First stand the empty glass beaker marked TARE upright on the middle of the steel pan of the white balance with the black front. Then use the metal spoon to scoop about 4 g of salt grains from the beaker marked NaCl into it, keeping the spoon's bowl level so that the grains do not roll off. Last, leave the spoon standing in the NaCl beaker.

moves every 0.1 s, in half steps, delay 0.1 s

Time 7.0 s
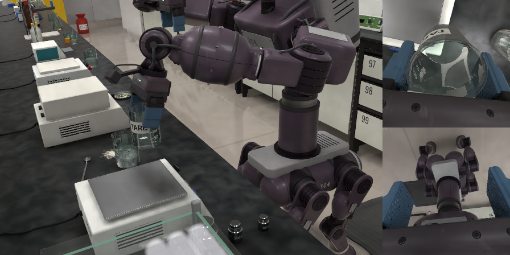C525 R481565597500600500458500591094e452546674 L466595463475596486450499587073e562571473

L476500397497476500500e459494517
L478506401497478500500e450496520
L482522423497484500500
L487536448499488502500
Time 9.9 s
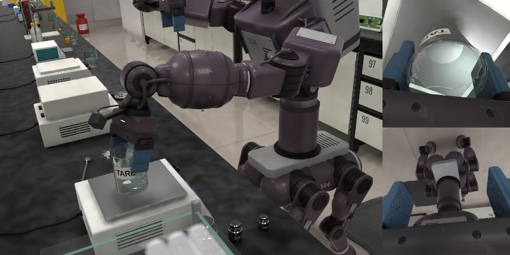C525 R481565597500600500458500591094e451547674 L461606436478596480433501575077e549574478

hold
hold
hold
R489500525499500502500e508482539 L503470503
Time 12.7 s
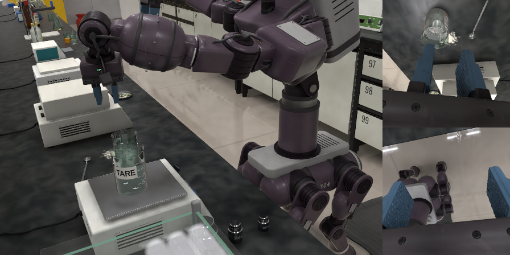C525 R454564655482598492459500591094e485543739 L443587485498599514401500489030e524566497

R496514499501500498500e493514499 L498520499501500498500e494526495
R494532498503500497500e483536495 L494542498e486562485
R491550495501500496500e477552496 L493562496501500496500e483590474
R490558496e484556500 L493566496e485598468
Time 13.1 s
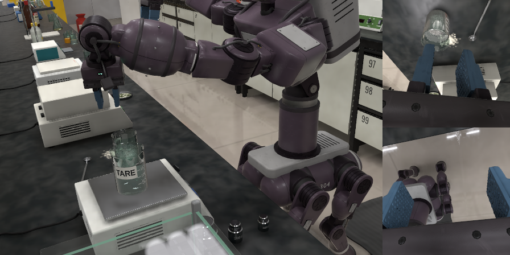C525 R453570655483598493458500591094e482550738 L443594485499599515401501489030e522578494

R497552500500500500500e493546502 L500554497e492580464
R503540503e500532503 L503536500500500500500e499556462
R504536501500500500500e506524502 L503534500e499548462
R500540500e510522501 L500542500e498552463
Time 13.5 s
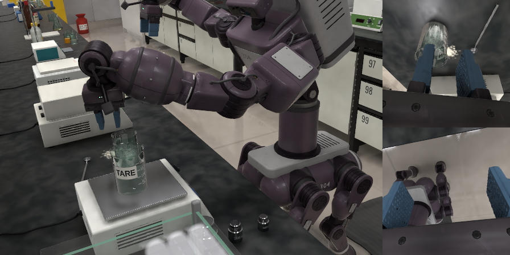C525 R453580655484598493458500591094e481557739 L442604484500599515401502489030e521590488

R500538500e520514502 L500538500e501548463
R504534501e528508501 L504526501500500503500e501542466
R507530504499500502500e533506502 L506520502e501540469
R506522502497500503500e530514500 L504514501499500502500e497534473
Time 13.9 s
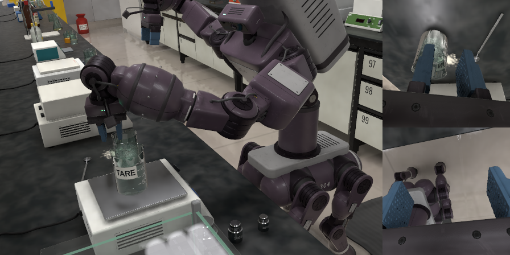C525 R453589655484598493458500591094e487560739 L443613484500599515401501489030e521603479

R506510502e521518500 L502502501499500502500e496522480
R506498502500500503500e510510501 L502490501500500503500
L503490503
L503498500
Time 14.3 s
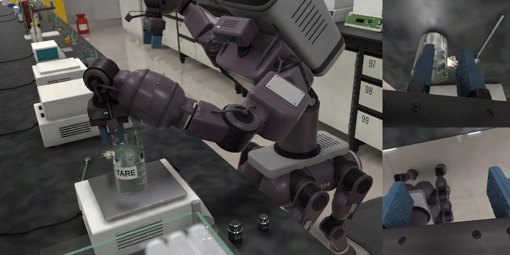C525 R454591655482598492458500591094e490563739 L443614484499599514401500489030e521606476

hold
hold
E508493
E530475
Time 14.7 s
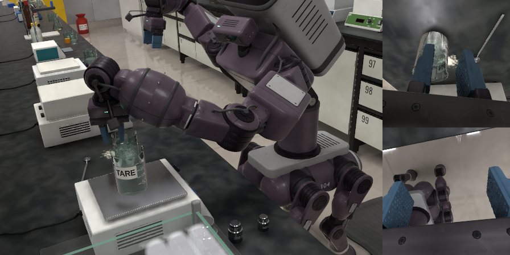C525 R454591655482598492458499591094e490563739 L443614484499599515401500489030e521606476

L500502500 E556454
E571442
E564447
hold
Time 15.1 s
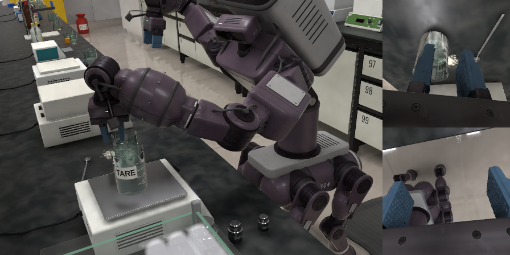C525 R454591655482598492458499591094e490563739 L443613484499599515401500489030e521606476

hold
hold
hold
hold
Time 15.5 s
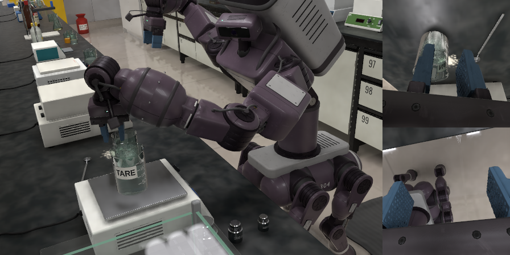C525 R454591655482598492458499591094e490563739 L443613485498599515401500489030e521606476

hold
hold
L475510501e489486509
L450520501498500501500e473470518
L431528501e460462530
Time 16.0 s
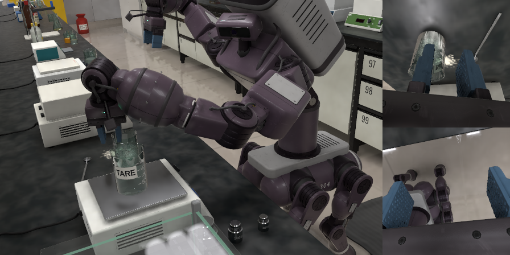C525 R454591655482598492458499591094e490563739 L438615485498599514401500489030e518602478

L421536499e443468545
L417544500e434486557
L424554500e434502561
L444560500498500501500e451512547
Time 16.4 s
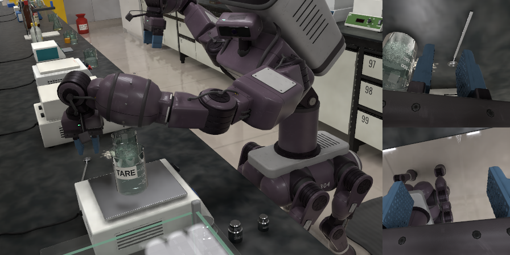C525 R454591655482598492458499591094e490563739 L423623484498599515401500489030e509598486

L466558501
L482548501
L488536500
L493520500
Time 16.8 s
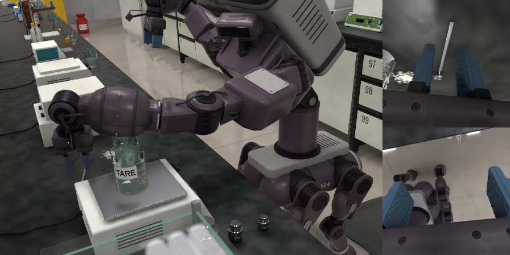C525 R454591655482598492458499591094e490563739 L416634484498599514401500489030e501602493

hold
hold
hold
L501518497499498498492
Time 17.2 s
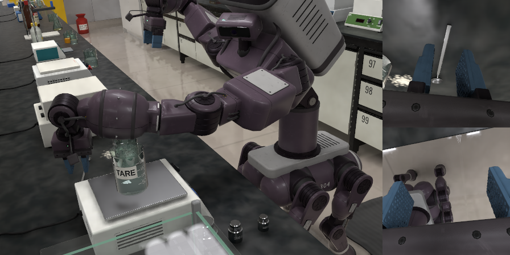C525 R454591655482598492458499591094e490563739 L416635484498599514401499489030e501603494

L502532496
L502536496500498500500
L501526495501496502500
L501514497
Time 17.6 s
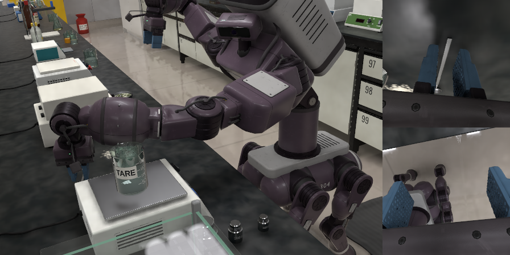C525 R454591655482598492458499591094e490563739 L416642483498599514401500487022e501606493

L500504500500500500500
hold
hold
hold
hold
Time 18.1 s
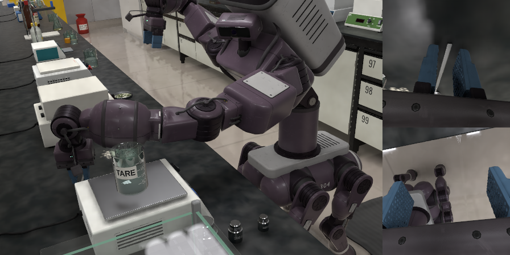C525 R454591655482598492458499591094e490563739 L416643483498599514401500487022e501606493

L500502500
L500506500
L500510500
L500510500
L500510500
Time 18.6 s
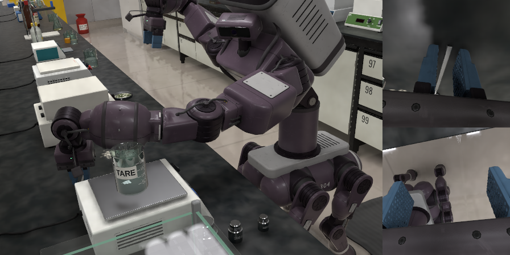C525 R454591655482598492458499591094e490563739 L416644483498599514401500487022e502607493

L500510500
L500510500
L500500500
hold
